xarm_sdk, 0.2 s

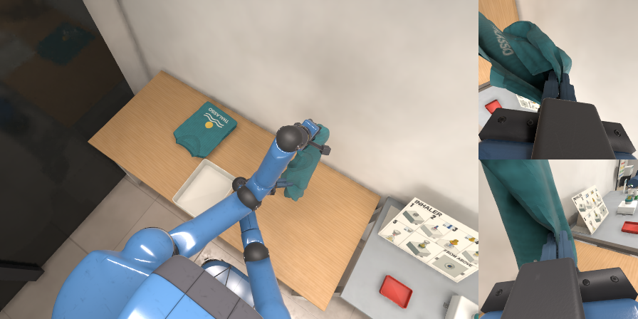R 633 35 1197, 63 -78 -3, -78 -63 1, 7. L 703 41 1533, 70 -16 -69, 68 -15 72, 7. Base. Camera 149 -31 2388, 34 24 -91, 57 -82 0
right.set_servo_cartesian([632.7, 35.3, 1196.7, 155.3, -88.2, -26.5])
right.set_gripper_position(59)
left.set_servo_cartesian([703.2, 40.8, 1533.4, 133.8, 0.1, 77.2])
left.set_gripper_position(62)
base.move(0.0, 0.0, 0.0)

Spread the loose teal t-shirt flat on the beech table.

right.set_servo_cartesian([632.7, 35.8, 1196.1, 181.0, -87.9, -52.9])
right.set_gripper_position(51)
left.set_servo_cartesian([702.2, 39.3, 1533.3, 133.7, 0.2, 77.2])
left.set_gripper_position(50)
base.move(0.0, -0.1, 0.0)
